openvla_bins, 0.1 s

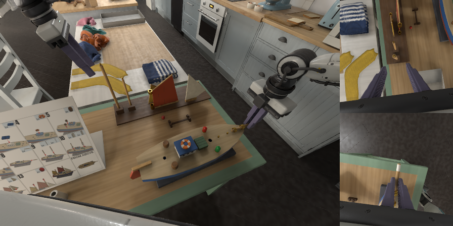R 311 41 548, -1 63 78, 37 72 -58, 9. L -294 -167 516, 25 54 81, 37 72 -59, 56. Base. Head 9 51. Camera 571, 0 -63 -77

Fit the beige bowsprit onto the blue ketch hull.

128 128 128 128 128 128 63 128 128 128 128 128 128 112 128 128 128 128 128
